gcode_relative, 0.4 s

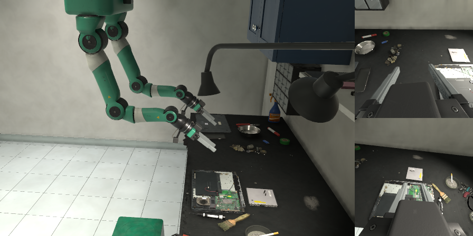R 516 -199 1011, 79 2 -61, 2 -100 0, 36. L 532 146 1005, 76 1 -65, 7 -99 7, 80. Base. Camera 427 -1537 1652, -5 93 -36, 100 6 3

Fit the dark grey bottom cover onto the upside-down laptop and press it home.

T1 G91 G1 X0.0 Y0.0 Z-34.9
T2 G91 G1 X0.0 Y0.0 Z-35.4
